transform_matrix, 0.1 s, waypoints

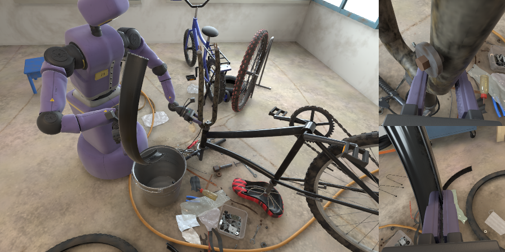R 500 -206 597, 83 -52 -18, -55 -82 -15, 3. L 451 322 351, 90 30 -33, 33 -94 5, 30. Camera 941 -454 1158, -43 59 -68, 79 62 3
right matrix: 0.068 -0.546 0.835 0.500 -0.223 -0.824 -0.521 -0.206 0.973 -0.151 -0.177 0.597; gripper: 0.003
left matrix: 0.296 0.334 0.895 0.451 0.152 -0.942 0.301 0.322 0.943 0.047 -0.329 0.351; gripper: 0.030

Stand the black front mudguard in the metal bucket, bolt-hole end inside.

right matrix: 0.066 -0.541 0.839 0.500 -0.226 -0.827 -0.515 -0.205 0.972 -0.155 -0.177 0.599; gripper: 0.000
left matrix: 0.298 0.346 0.890 0.450 0.150 -0.937 0.315 0.325 0.943 0.040 -0.331 0.350; gripper: 0.000
